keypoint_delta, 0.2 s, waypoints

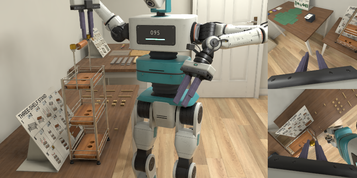R -223 182 1405, 0 100 0, 82 0 57, 24. L 162 405 1066, -52 77 -38, -60 0 80, 32. Base. Camera 729, -1 31 95, 100 4 0

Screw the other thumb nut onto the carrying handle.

R500504500520500513481500486 L500500500 B500500500
